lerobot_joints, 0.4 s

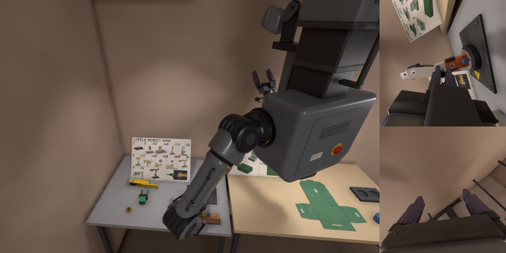R joints 0 -5 3 132 -6 5 -1, 502 -247 735, 68 0 73, 0 100 0, 94. L joints -10 43 -58 77 29 37 -84, 330 196 120, 74 -66 -13, 23 44 -87, 14. Torso joints 621. Base. Camera -361 591 1017, 79 -35 -50, -40 -92 1
{"right_j1.pos": 0.2, "right_j2.pos": -5.1, "right_j3.pos": 3.4, "right_j4.pos": 132.0, "right_j5.pos": -5.8, "right_j6.pos": 5.0, "right_j7.pos": -1.5, "right_grip.pos": 100, "left_j1.pos": -9.5, "left_j2.pos": 42.6, "left_j3.pos": -58.2, "left_j4.pos": 77.4, "left_j5.pos": 28.9, "left_j6.pos": 37.3, "left_j7.pos": -83.8, "left_grip.pos": 15, "t1.pos": 621.4, "forward.pos": 0.0, "left.pos": 0.0, "turn_left.pos": 0.0}

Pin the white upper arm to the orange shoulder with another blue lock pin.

{"right_j1.pos": 0.1, "right_j2.pos": -5.1, "right_j3.pos": 3.4, "right_j4.pos": 132.0, "right_j5.pos": -5.8, "right_j6.pos": 5.0, "right_j7.pos": -1.5, "right_grip.pos": 100, "left_j1.pos": -8.3, "left_j2.pos": 42.0, "left_j3.pos": -58.4, "left_j4.pos": 77.1, "left_j5.pos": 28.1, "left_j6.pos": 36.6, "left_j7.pos": -83.9, "left_grip.pos": 0, "t1.pos": 621.4, "forward.pos": 0.0, "left.pos": 0.0, "turn_left.pos": 0.0}
